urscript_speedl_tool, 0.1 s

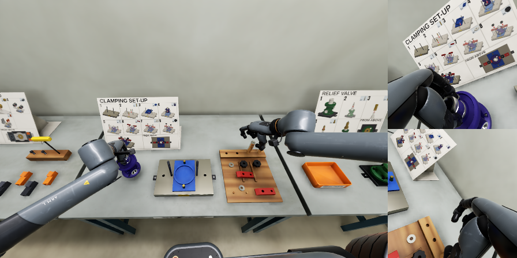R 252 497 387, 0 100 0, -51 0 86, 28, tips 17 16 108, 27 77 109, 6 44 75, -13 40 66. L -306 548 336, 0 100 0, 35 0 -94, 27, tips 16 -25 123, 25 -68 125, 6 -69 125, -14 -42 56. Base. Head -4 47. Camera 688, 0 73 68, 100 0 0

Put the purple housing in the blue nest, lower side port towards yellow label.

speedl(in_tool([0.000, 0.000, 0.000, 0.00, 0.00, 0.00]), a=5) # right
rq_move(180) # right
set_thumb([0.000, 0.000, 0.000]) # right
set_index([0.000, 0.000, 0.000]) # right
set_middle([0.000, 0.000, 0.000]) # right
set_ring([0.000, 0.000, 0.000]) # right
speedl(in_tool([0.015, -0.003, -0.072, 0.00, 0.00, 0.09]), a=5) # left
rq_move(223) # left
set_thumb([0.000, 0.000, 0.000]) # left
set_index([0.000, 0.000, 0.000]) # left
set_middle([0.000, 0.000, 0.000]) # left
set_ring([0.000, 0.000, 0.000]) # left
set_base([0.000, 0.000, 0.00])
set_head([0.00, 0.00])
